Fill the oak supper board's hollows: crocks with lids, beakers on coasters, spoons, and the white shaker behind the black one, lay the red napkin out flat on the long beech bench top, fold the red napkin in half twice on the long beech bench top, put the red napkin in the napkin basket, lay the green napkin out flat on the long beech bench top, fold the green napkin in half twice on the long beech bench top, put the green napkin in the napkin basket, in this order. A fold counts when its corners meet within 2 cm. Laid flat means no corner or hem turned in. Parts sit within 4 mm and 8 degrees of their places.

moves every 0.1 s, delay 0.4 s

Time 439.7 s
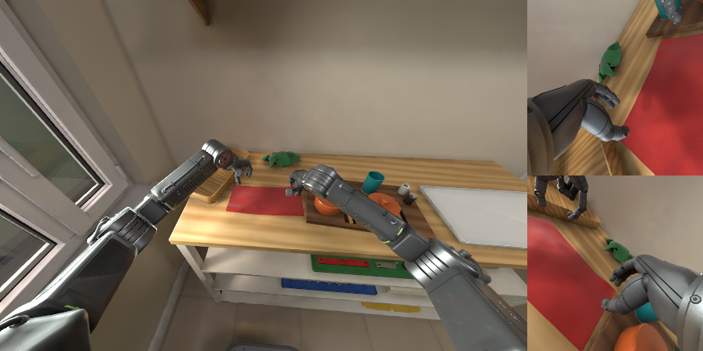C543 R528616357496598521482479596033t512516604i520562605m505562605r491534555l482533550e594595279 L481619375497600503442501418042t512488604i520433605m506433605r492466555l482467550e424589296 E504542

R494501463514499503500t500497500i500502500m500502500e512513472 L515500493502522502500t501502500i500498500m500498500
R495503464514499503500i500502500m500502500 L515499493502522501500t501507500i500494500m500494500
R495504464514499503500t500498500i500502500m500502500 L515500493502522501500t500503500i500498500m500498500
R495505465514499503500t500498500i500502500m500502500 L514500492502522501500t500508500i500493500m500493500
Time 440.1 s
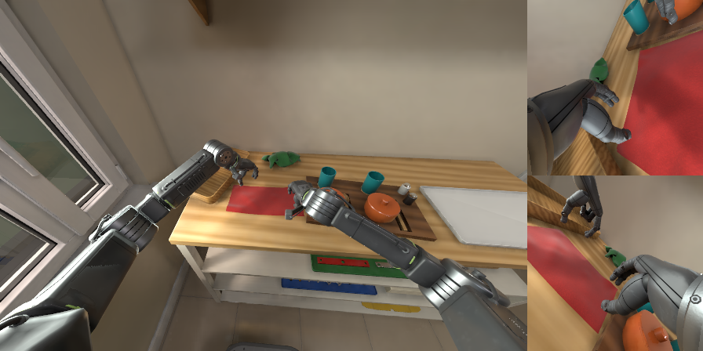C543 R526616345493594535482465592038t512514604i520564605m505564605r491534555l482533550e599601271 L485619373497600506425501434052t512493604i520428605m506428605r492466555l482467550e426588297 E504542

R495505465514499503500i500502500m500502500 L514501492502522502500t500503500i500498500m500497500
R495505465514499503500t500498500i500503500m500503500 L514502492502522501500t500507500i500493500m500493500
R495504465515499503500t500498500 L513504492502522501500t500504500
R495504465515499503500t501497500i500503500m500503500 L514508491502522500500
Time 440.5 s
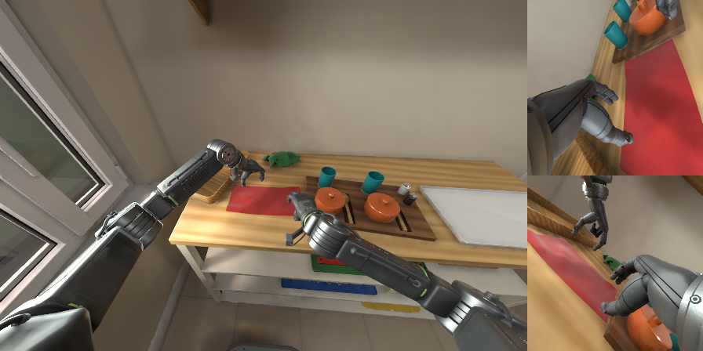C543 R525616334490587548482451585043t512512604i520567605m505567605r491534555l482533550e602605261 L490619371497600509411501454064t513499604i520423606m506423605r492466555l482467550e428587298 E504542

R495505466515499503500e504509467 L515511491502522500500
R495509468514498503500t500497500i500502500m500502500 L515514489502522500500
R495514472514498503500i500502500m500502500 L515517489502521499500
R495522479514497503500t500497500i500502500m500502500 L514520489502519499500
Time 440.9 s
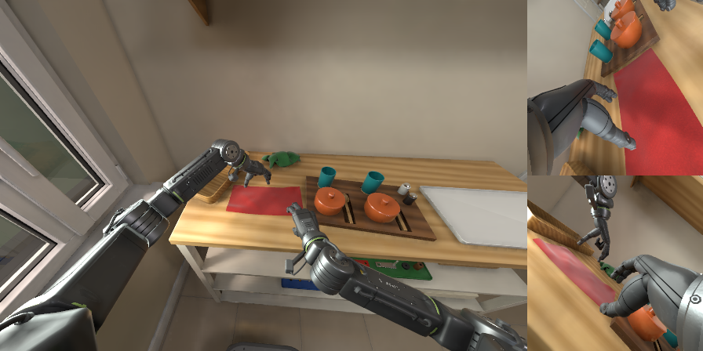C543 R523618324486578561483438576048t512510604i520570605m505570605r491534555l482533550e604609250 L494620369498599512403500477079t512506604i520414605m506415606r492466555l482467550e432586300 E504542

R494528485513497502500i500502500m500502500 L512523490502516499500
R495528490511497502500 L508525492502511499500
R495523492508497501500 L505524495
R497515495 L501518497
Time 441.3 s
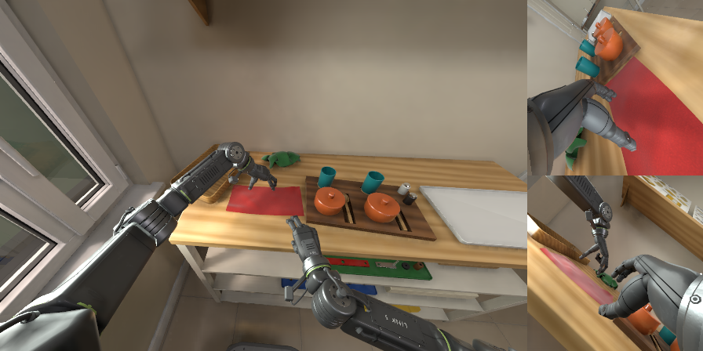C543 R522620315482567572485426566053t513506604i520572605m505572605r491534555l482533550e605611240 L499624366501599514400501500079t512506604i520414605m506415605r492466555l482467550e437588301 E504542

hold
hold
L500500499
hold
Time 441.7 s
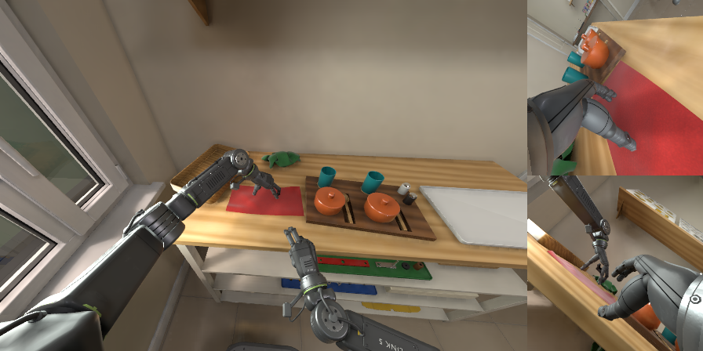C543 R521628312479558578485419556056t513505604i520574605m505574605r491534555l482533550e603613236 L502632365504599515401502512079t513506604i520414605m506415605r492466555l482467550e440590300 E504542

hold
hold
R499499499 L500501499
L500502499
L500503500
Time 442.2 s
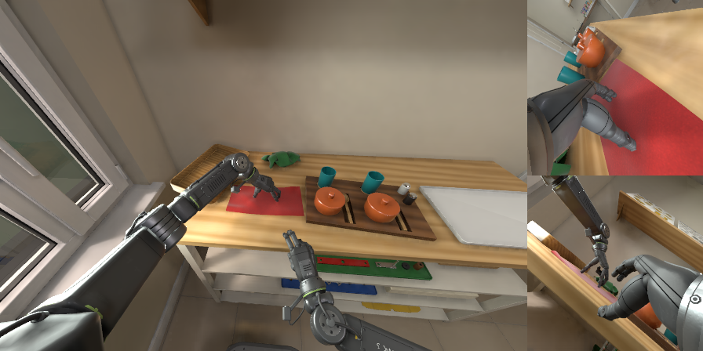C543 R520629312478557579484418555056t513505604i520574605m505574605r491534555l482533550e603613235 L502634364504599516401502512079t513506604i520414605m506415605r492466555l482467550e440591300 E504542

L499503500
hold
L499502499
Li500501500
hold
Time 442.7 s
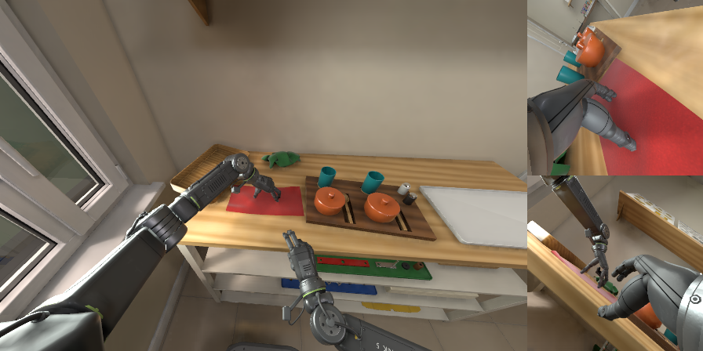C543 R520629312478557579484418555056t513505604i520574605m505574605r491534555l482533550e603613236 L502635365504599516401502512080t513507604i520414605m506415605r492466555l482467550e441591300 E504542

L499502500
hold
Li500501500
hold
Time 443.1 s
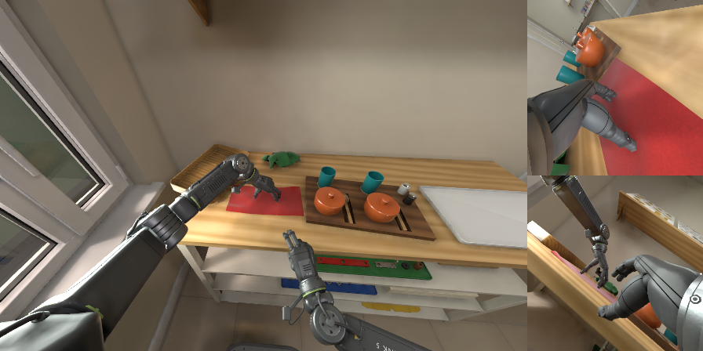C543 R520629312478557579484418555056t513505604i520574605m505574605r491534555l482533550e603613236 L502635365504599516401502512080t513507604i520415605m506415605r492466555l482467550e441591300 E504542

L498502499500499500500
L498502499499496500500
L497502498499492500500
L496502497498488500500
L495502496498484500500
L495502496498481499500t502499500
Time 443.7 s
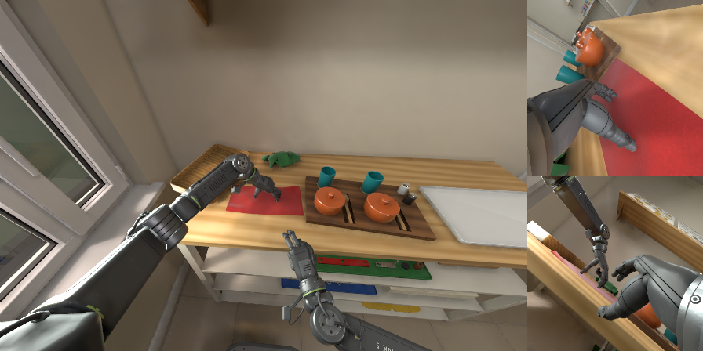C543 R520629312478557579484418555056t513505604i520574605m505574605r491534555l482533550e603614236 L502635365503599516401501512080t513507604i520415605m506415605r492466555l482467550e441591300 E504542

L495502496498479499500
L496503496498479499500t504499501
L496503495497478500500t504500501i499502501
L496503495497478500500t505500501
